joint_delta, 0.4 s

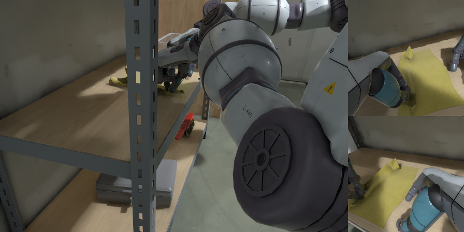R joints 23 45 4 104 77 -56 0, 576 -367 471, -15 53 -83, 99 15 -8, 29, tips 22 24 153, 22 92 154, 9 55 93. L joints 58 12 -69 109 -16 -80 85, 565 -208 472, 13 -30 -95, -99 -14 -9, 0, tips 18 -51 152, 25 -63 155, 9 -56 79. Torso joints 227. Camera 359 517 757, 22 -86 -45, -96 -27 4

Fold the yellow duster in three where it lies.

R502500497498499499501501t500499500i499503500m500500500 L498502503503507484491500t507473489i506528486m500500500
